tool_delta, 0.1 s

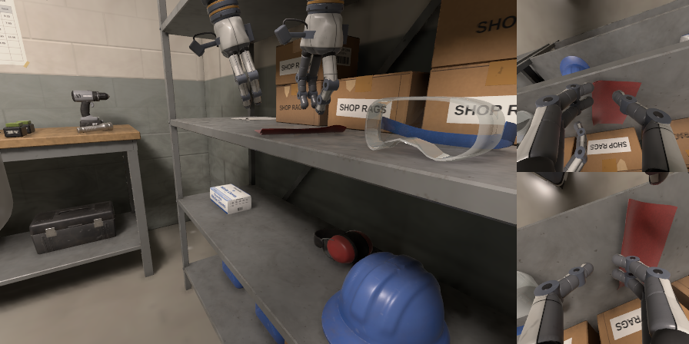R 110 -1 512, -1 97 22, -26 -22 94, 26, tips 0 -22 145, 12 21 146, -12 21 146. L -20 -12 558, 27 96 11, -21 -6 98, 26, tips 0 22 146, 12 -21 146, -12 -21 146. Camera 1018, 0 26 97, 100 1 0

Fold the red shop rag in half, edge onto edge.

R547495491508500499501t500500500i500500500m500500500 L529531486501508498500t500500500i500500501m500500501
